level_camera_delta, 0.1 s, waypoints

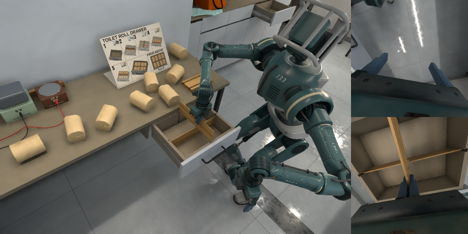R 186 899 831, 0 100 0, 80 0 61, 3. L 322 852 403, 0 100 0, 13 0 -99, 110. Base. Camera 1727, 5 72 69, 100 -7 0

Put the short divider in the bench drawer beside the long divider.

R499508501500500500497 L500500500 B500500500
